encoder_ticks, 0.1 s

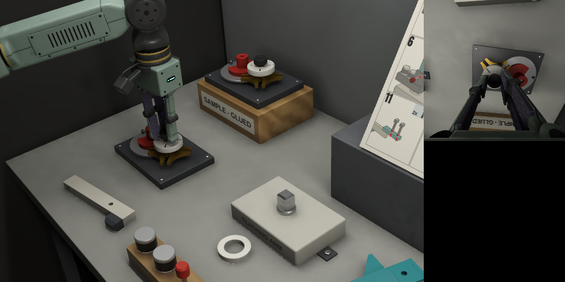R joints -60 94 80 104 84 99 147, 712 69 81, 0 1 -100, 21 98 1, 26. Torso joints 618. Base. Camera 12 -597 664, 66 52 -54, 57 -82 -10
1364,3121,2960,3233,3000,3169,3724,26,618,0,0,2048

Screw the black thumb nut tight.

1364,3121,2960,3233,3000,3169,3725,41,618,0,0,2048
